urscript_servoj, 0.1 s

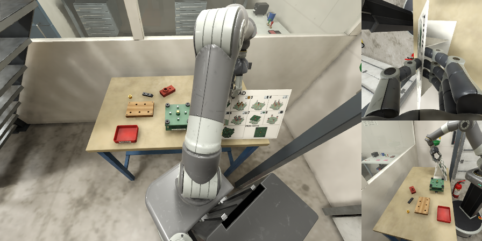R joints 40 32 -25 86 -32 105 -63, 286 -436 252, -35 24 -91, 75 -51 -42, 0, tips 0 -13 175, 30 10 178, 0 10 177, -30 10 177. Torso joints 817. Base. Head -36 55. Camera -2 114 795, 46 -34 -82, -59 -81 0
servoj([0.6937, 0.5533, -0.4314, 1.5050, -0.5639, 1.8317, -1.0935])
rq_move(255)
set_thumb([0.000, -0.013, 0.175])
set_index([0.030, 0.010, 0.178])
set_middle([0.000, 0.010, 0.177])
set_ring([-0.030, 0.010, 0.177])
set_torso([0.817])
set_base([0.000, 0.000, 0.0000])
set_head([-0.6295, 0.9598])

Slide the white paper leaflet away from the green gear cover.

servoj([0.6924, 0.5526, -0.4311, 1.5062, -0.5641, 1.8296, -1.0928])
rq_move(245)
set_thumb([0.000, -0.017, 0.175])
set_index([0.030, 0.014, 0.178])
set_middle([0.000, 0.014, 0.177])
set_ring([-0.030, 0.014, 0.177])
set_base([0.000, 0.000, -0.0005])
